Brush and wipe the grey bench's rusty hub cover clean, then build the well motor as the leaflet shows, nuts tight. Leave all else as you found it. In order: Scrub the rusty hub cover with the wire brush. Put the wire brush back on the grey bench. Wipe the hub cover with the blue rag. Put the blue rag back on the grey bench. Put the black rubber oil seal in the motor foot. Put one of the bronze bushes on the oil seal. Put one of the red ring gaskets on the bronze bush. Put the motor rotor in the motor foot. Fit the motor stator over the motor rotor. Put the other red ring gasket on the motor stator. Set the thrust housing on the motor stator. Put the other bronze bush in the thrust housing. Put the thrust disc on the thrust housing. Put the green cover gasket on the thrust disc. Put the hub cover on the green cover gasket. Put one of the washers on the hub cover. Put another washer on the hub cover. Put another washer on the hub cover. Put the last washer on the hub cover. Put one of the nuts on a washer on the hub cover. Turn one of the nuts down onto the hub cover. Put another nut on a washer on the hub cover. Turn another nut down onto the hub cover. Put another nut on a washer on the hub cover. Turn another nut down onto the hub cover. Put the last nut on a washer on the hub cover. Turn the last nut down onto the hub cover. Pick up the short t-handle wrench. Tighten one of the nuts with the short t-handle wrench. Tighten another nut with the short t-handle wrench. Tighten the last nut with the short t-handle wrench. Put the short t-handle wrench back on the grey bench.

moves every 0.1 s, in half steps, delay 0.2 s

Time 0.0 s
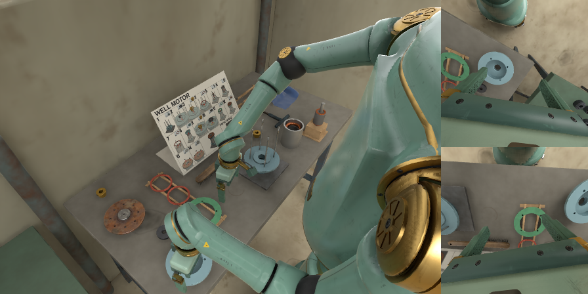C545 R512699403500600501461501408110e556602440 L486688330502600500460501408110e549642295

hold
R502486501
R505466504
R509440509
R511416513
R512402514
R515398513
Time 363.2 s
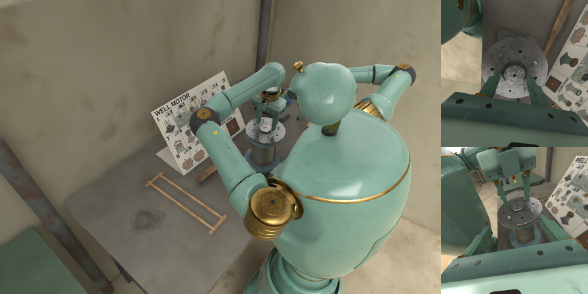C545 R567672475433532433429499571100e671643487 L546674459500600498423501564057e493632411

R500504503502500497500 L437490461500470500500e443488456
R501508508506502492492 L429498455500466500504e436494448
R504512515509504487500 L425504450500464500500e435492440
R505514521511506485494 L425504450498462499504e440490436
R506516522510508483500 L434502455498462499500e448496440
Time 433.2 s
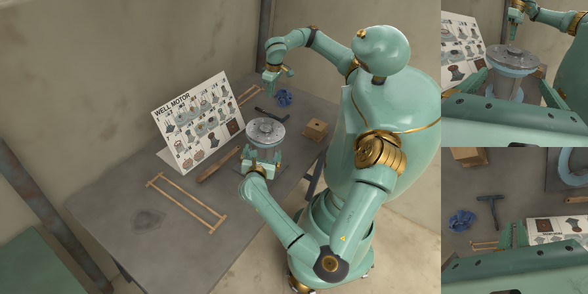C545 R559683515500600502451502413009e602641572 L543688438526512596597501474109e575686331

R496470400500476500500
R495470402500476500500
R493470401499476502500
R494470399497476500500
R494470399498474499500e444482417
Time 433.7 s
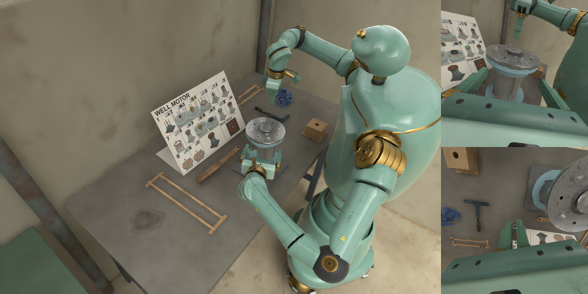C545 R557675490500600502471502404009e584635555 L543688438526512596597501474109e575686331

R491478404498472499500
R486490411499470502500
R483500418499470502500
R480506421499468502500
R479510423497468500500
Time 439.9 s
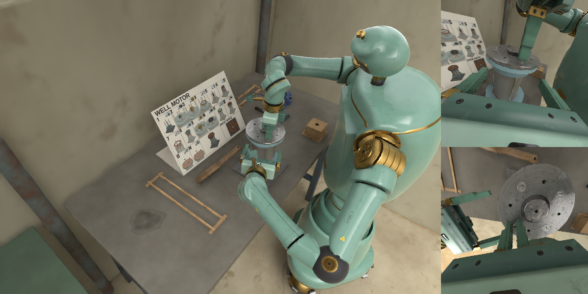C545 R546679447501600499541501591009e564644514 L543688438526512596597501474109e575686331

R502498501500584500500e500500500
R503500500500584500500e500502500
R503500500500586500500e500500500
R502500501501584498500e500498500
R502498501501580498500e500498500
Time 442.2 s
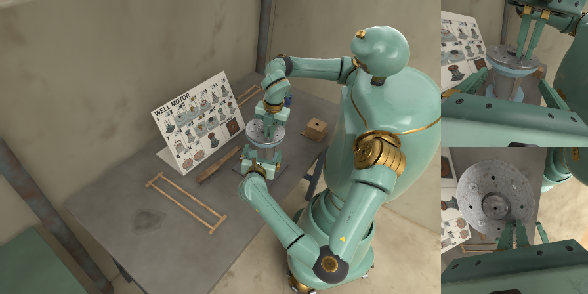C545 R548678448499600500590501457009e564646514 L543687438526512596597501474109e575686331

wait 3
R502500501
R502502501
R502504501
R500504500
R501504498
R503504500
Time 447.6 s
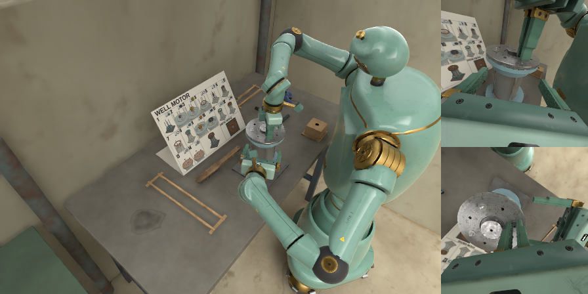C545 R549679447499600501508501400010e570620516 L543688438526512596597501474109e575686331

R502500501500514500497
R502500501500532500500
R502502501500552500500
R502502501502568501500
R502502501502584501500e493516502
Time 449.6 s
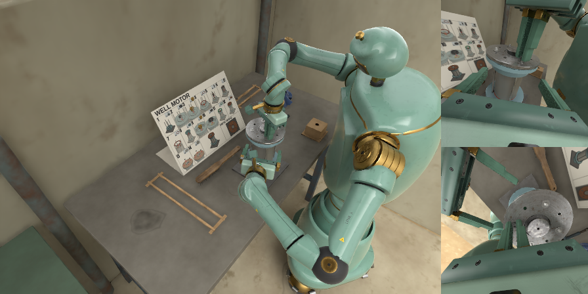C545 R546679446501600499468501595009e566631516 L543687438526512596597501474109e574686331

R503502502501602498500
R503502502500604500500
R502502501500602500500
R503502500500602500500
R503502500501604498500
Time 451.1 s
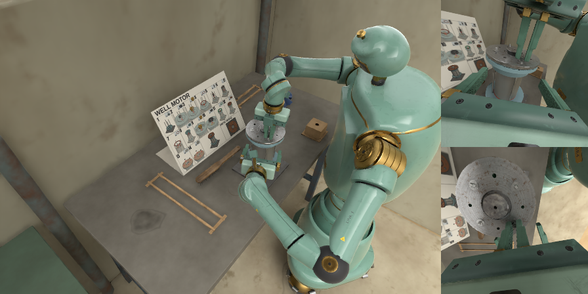C545 R548679448499600500590501457009e564646514 L543688438526512596597501474109e575686331

R503502500500498500508
hold
hold
R500500500
R500500500500496500500
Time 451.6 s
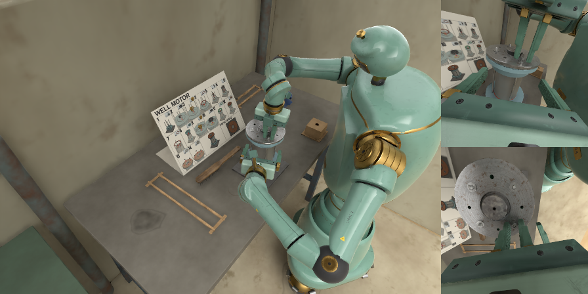C545 R548680448499600500590501457017e564646514 L543688438526512596597501474109e575686331

R500500500500480500500
R502498501500460500500
R502498501500434500500
R502498501500414500500
R500500500500398500500
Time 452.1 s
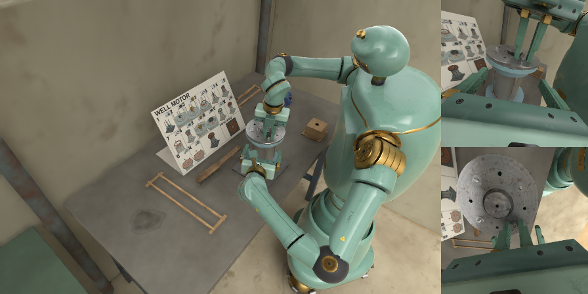C545 R548680448499600499599501483017e564644515 L543687438526512596597501474109e575686331

R500500500500390500500e502478504
R500498500500386500500e502480504
R502498501500384500500
R502498501500384500500
R503498500498384499500
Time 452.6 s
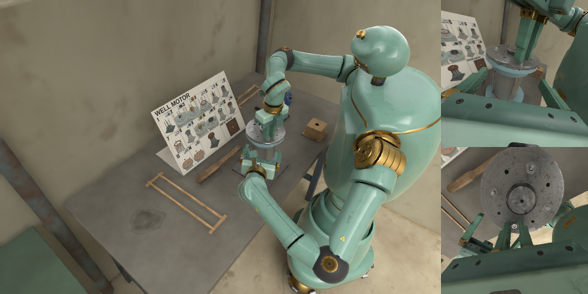C545 R546680448500600499569501572017e565638516 L543688438526512596597501474109e575686331

R501500498500384500500
R500500500500384500500
R502498501500384500500
R502498501498384499500e503486502
R502498501498384499500
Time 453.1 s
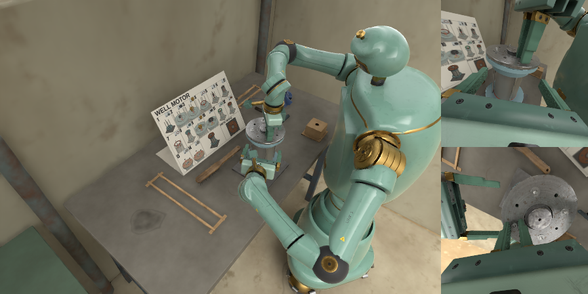C545 R546680446501600500471501596017e566631516 L543688438526512596597501474109e575686331

R500498500500384500500
R500498500500386500500
R501500498500384500500
R503500500498384499500
R502500501500384500500
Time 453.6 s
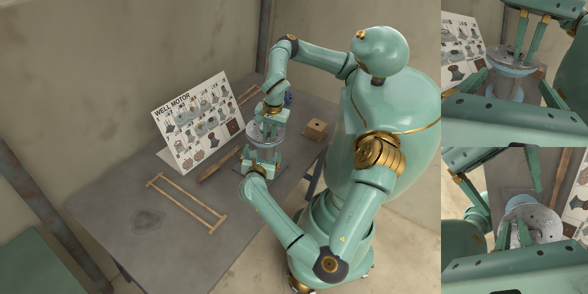C545 R547680445501600501403501523017e568626516 L543687438526512596597501474109e575686331

R500498500500384500500
R500498500500384500500e503494500
R501498498498386499500
R502500501498386499500
R502500501500392500500
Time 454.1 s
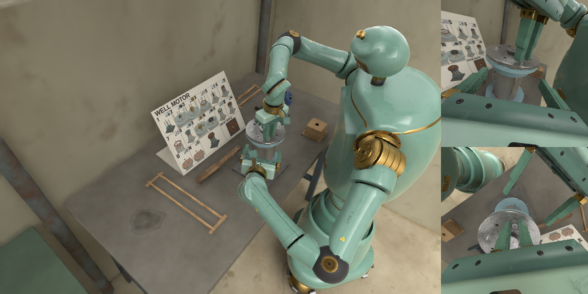C545 R549680446500600502431501427017e569623516 L543687438526512596597501474109e575686331

R502500501500402500500
R501498498500422500500
R500498500500444500496
R502498501500470500500
R502500501500490500496
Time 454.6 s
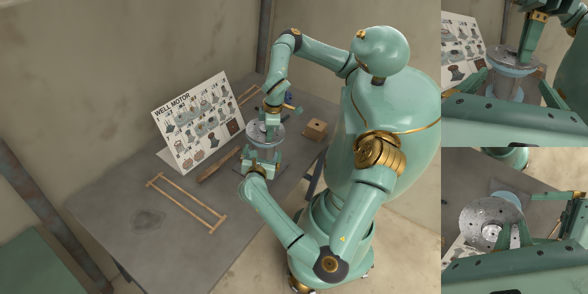C545 R549680447499600501503501400013e569620516 L543688438526512596597501474109e575686331

R500500500500498500500
R502500501500500500497
hold
R502500501500504500500
R502500501500516500500
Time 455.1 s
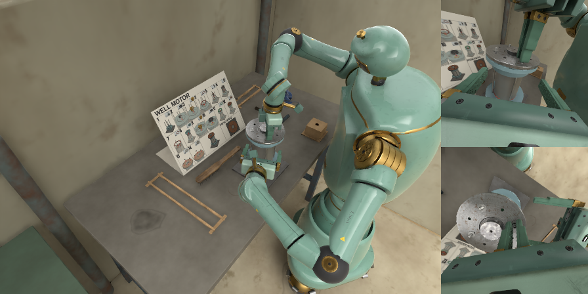C545 R549680447499600501508501400009e570620516 L543688438526512596597501474109e575686331

R502500501500530500500
R502500501500550500500
R502500501500568500500
R500500503501584498500
R500500503501596498500e494514501
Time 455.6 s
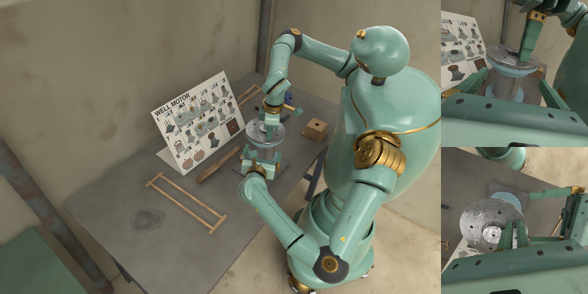C545 R549680446499600501474501404009e569621516 L543688438526512596597501474109e575686331

R500500503502602501500e494514501
R500500503502604501500e496514502
R500500503500604500500
R500500503500602500500
R500500503500602500500
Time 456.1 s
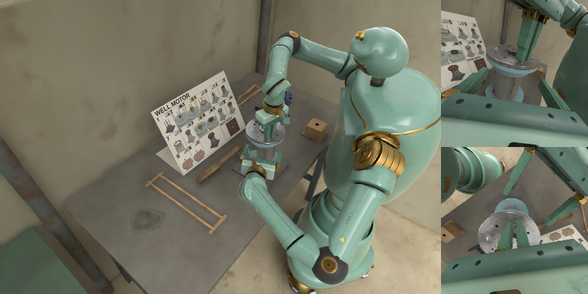C545 R548680445501600501408501460009e568624516 L543687438525512596597501474109e574686331

R500500503502602501500
R502500504502604501500
R502500504500604500500
R502500504500602500500e494520501
R502500504501602498500e494522498
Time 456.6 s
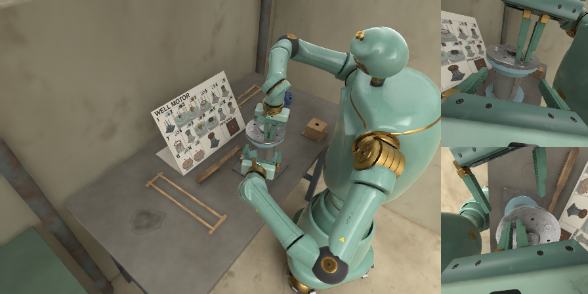C545 R547680445501600500413501549009e567627517 L543688438526512596597501474109e574686331

R503500502501604498500e496520499
R503500502500604500500e496518499
R503500502502602501500e496518499
R503500502501602498500e496520499
R503500502501602498500e497520498
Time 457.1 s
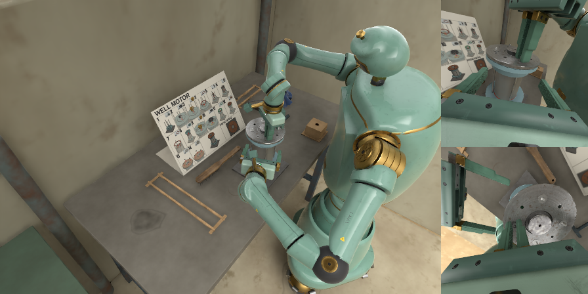C545 R546680446501600499486501599009e566632517 L543688438526512596597501474109e575686331

R504500501500604500500e497522498
R504500501500604500500e497522498
R504500501500602500500e495524496
R504500501501602498500
R504500501501602498500
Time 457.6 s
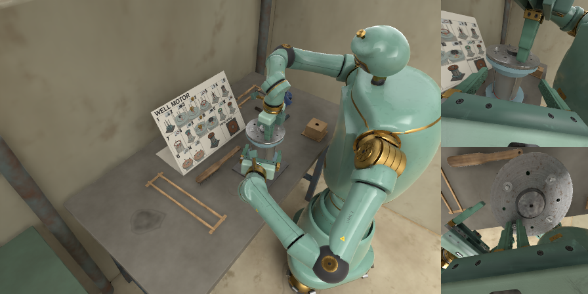C545 R546680448500600498571501571009e565638516 L543688438526512596597501474109e575686331

R503500500500602500500
R503500500500600500500
R503500500500592500500
R503500500500580500500
R503500500498560499500
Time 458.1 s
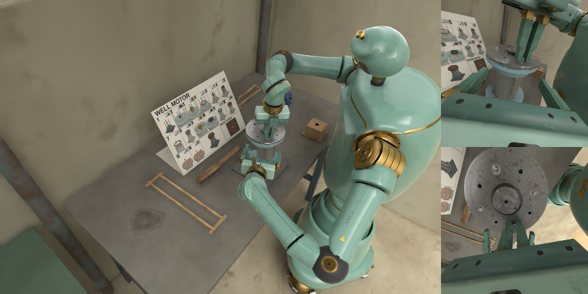C545 R548680448499600500599501488009e564643515 L543687438526512596597501474109e575686331

R503500500498542499500
R503500500500522500500
hold
hold
R503500500500498500508
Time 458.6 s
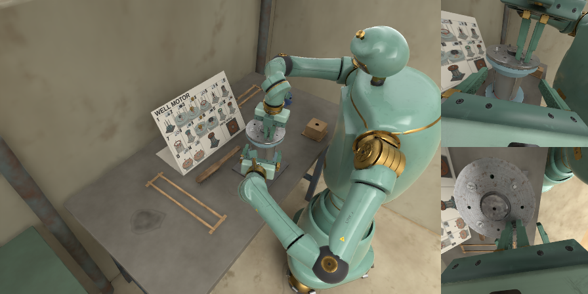C545 R548680448498600500590501456009e564645515 L543688438526512596597501474109e575686331

hold
hold
hold
R500498500500498500500
R500498500500482500500
R500498500500460500500
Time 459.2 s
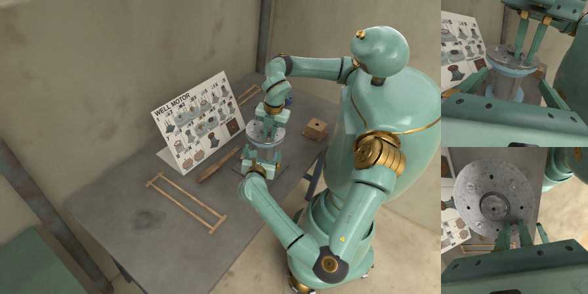C545 R548680448498600500590501457017e564645514 L543688438526512596597501474109e575686331

R502498501500434500500e502490504
R502498501500412500500e502486504
R502498501501398498500
R500498500500390500500
R500498500498384499500
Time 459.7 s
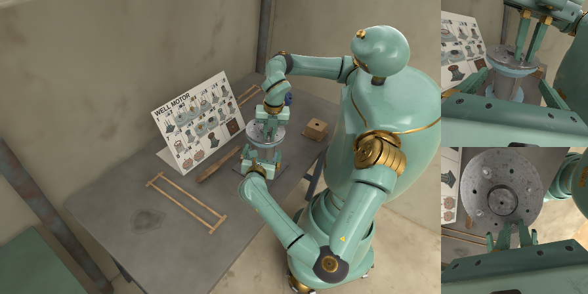C545 R548680448499600499600501509017e565642515 L543688438526512596597501474109e575686331

R502498501498384499500
R500498500500384500500
R501500498500384500500
R501498498500384500500e503482502
R502498501499384502500
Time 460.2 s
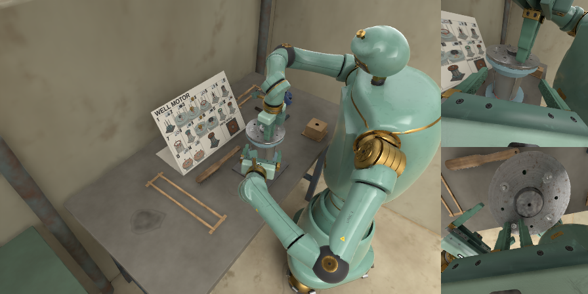C545 R546680447501600499543500590017e566634516 L543688438526512596597501474109e575686331

R500500503500384500500
R500498500500384500500
R501498498498386499500
R503498500498386499500
R502500501500384500500
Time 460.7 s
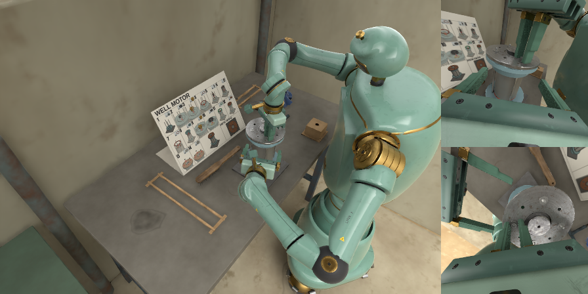C545 R546680446501600500443500582017e567629516 L543687438526512596597501474109e575686331

R502500501500384500500
R500500500500384500500e503492500
R500498500498384499500
R500498500498382499500
R502500501500384500500
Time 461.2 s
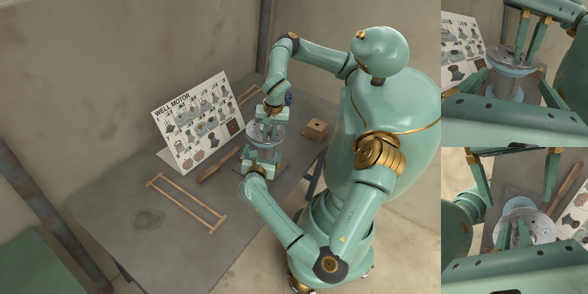C545 R548680445501600501400501493017e568625516 L543687438526512596597501474109e575685331

R500500500500384500500
R503498500500386500500
R503498500500392500500
R503498500500402500500
R500498500500422500500
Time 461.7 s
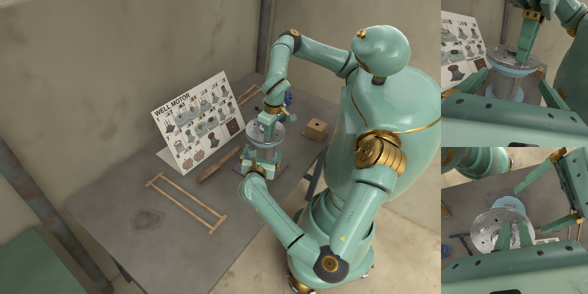C545 R549680446500600502456501410017e569621516 L543688438526512596597501474109e575686331

R500500500500444500496
R500500500500470500500
R500498500500488500496
hold
R502498501500502500497
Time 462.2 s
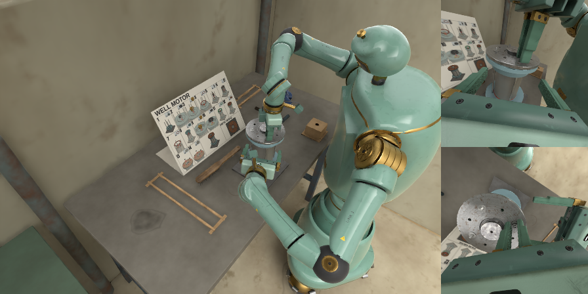C545 R549680447499600501508501400010e570620515 L543688438526512596597501474109e575686331

hold
R502498501500502500500
R502498501500514500500e497508500
R502498501500532500500
R502498501500552500500
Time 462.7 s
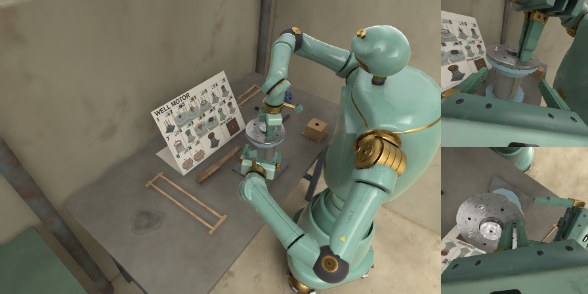C545 R549680447499600501506501400009e570620515 L543688438526512596597501474109e575686331

R502500501500568500500
R502500501500584500500
R502500501500596500500
R502500501500602500500
R502500501500602500500
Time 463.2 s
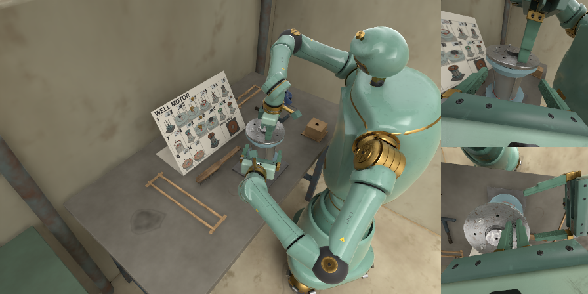C545 R549680446500600501451501413009e569622516 L543687438526512596597501474109e575686331

R502500501500602500500e496514502
R503498502500602500500e494518501
R503498502500602500500
R503498502500602500500
R503500502501602498500
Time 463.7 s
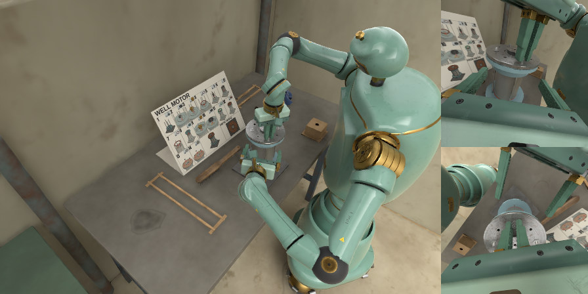C545 R548680445501600501401501487009e568625516 L542687438526512596597501474109e575685331

R503500502501602498500
R503498502500602500500
R503498502500602500500
R503498502500602500500
R503498502501602498500e494522498
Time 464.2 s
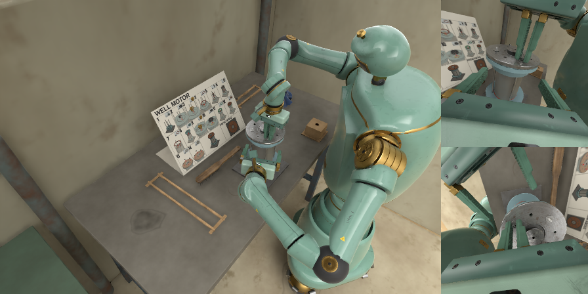C545 R546680445501600500430501571009e567629517 L543688438526512596597501474109e575686331

R503498502501602498500
R503498502500602500500
R503500502500602500500
R503500502500602500500
R503500502501604498500
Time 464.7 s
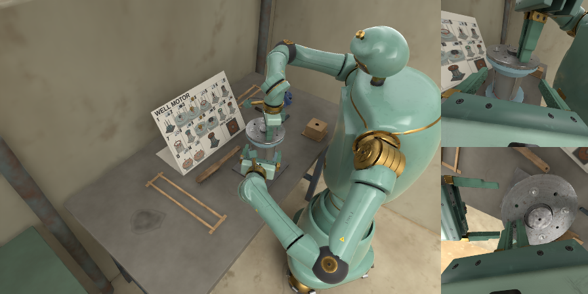C545 R546680447501600499514501599009e566634517 L543687438526512596597501474109e575686331

R504500501501602498500
R504500501501602498500e496526495
R504500501500602500500e496528495
R503500500500602500500e496528495
R503500500500600500500e496526495
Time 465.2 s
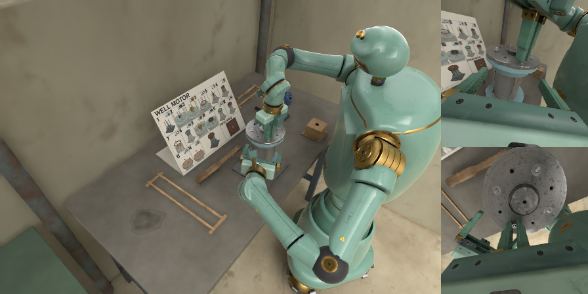C545 R547680448500600499588501548009e565640516 L542687438526512596597501474109e575686331

R503500500501592498500
R503500500501578498500
R503500500500560500500
R503500500500542500500
R502500501498522499500
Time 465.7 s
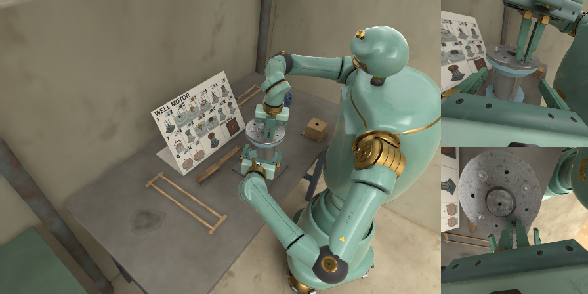C545 R548680448499600500595501470009e564644514 L543687438526512596597501474109e575686331

R502500501498508499500
hold
hold
R503500500500500500508
hold
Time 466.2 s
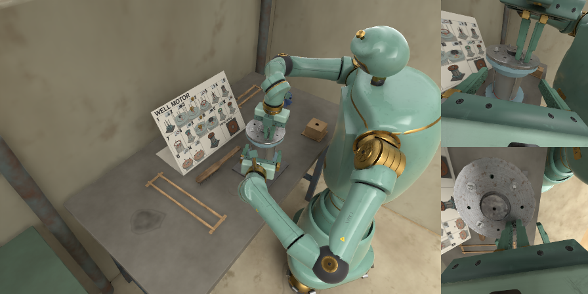C545 R548680448499600500590501456009e564645515 L543688438526512596597501474109e575686331

hold
R500498500
R500498500500496500500
R500498500500480500500
R500498500500460500500
R502498501500434500500
